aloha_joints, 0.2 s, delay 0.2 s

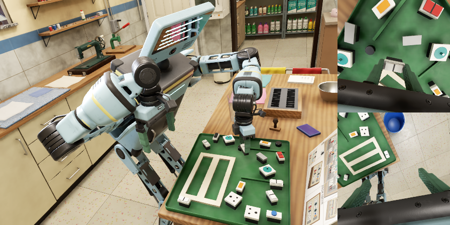R joints 161 68 -94 112 -61 115 -130, 380 -360 337, 0 0 -100, 0 -100 0, 110. L joints 129 14 -104 94 97 -77 -59, 490 14 75, 1 0 -100, 68 -73 1, 44. Torso joints 370. Base. Camera 828 -805 757, -58 66 -48, 79 59 -16
[2.247, 0.238, -1.820, 1.641, 1.700, -1.349, -1.025, 0.40, 2.817, 1.189, -1.646, 1.954, -1.063, 2.014, -2.270, 1.00, 0.370, 0.000, 0.000, 0.000]

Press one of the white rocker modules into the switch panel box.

[2.338, 0.456, -1.809, 1.767, 1.762, -1.408, -0.981, 0.31, 2.819, 1.188, -1.645, 1.953, -1.062, 2.016, -2.270, 1.00, 0.370, 0.000, 0.000, 0.000]
